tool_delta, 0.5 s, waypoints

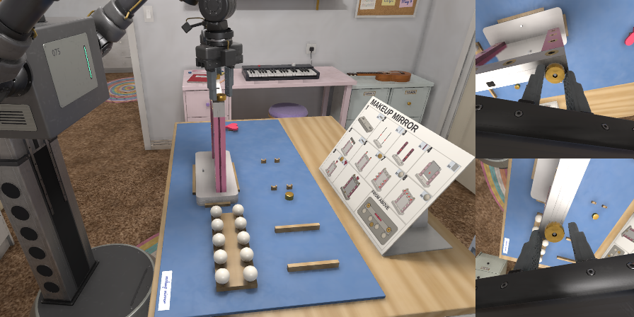R -43 251 807, 1 100 0, 78 -1 63, 39. L -68 249 1015, 1 100 0, 33 0 94, 29. Base. Camera 1386, 0 48 88, 100 0 0

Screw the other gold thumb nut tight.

R501500500500500479461 L500501500500500479471 B501500500
